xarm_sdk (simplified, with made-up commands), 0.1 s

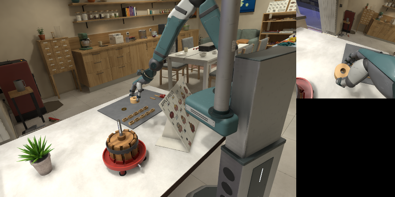R 404 346 241, -16 42 -90, 99 12 -12, 46, tips 15 16 124, 23 76 126, 7 76 125. Base. Camera -476 643 656, 83 -36 -42, -43 -90 -9
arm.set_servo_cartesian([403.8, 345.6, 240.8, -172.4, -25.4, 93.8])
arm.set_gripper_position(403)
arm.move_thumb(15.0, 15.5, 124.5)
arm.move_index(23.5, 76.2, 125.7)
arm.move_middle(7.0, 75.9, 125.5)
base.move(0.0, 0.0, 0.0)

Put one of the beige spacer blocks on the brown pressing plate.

arm.set_servo_cartesian([349.2, 376.7, 268.4, -172.1, -25.9, 100.5])
arm.set_gripper_position(271)
arm.move_thumb(16.1, 31.2, 122.2)
arm.move_index(22.6, 67.2, 124.4)
arm.move_middle(6.6, 68.0, 123.7)
base.move(0.2, 0.0, 0.0)
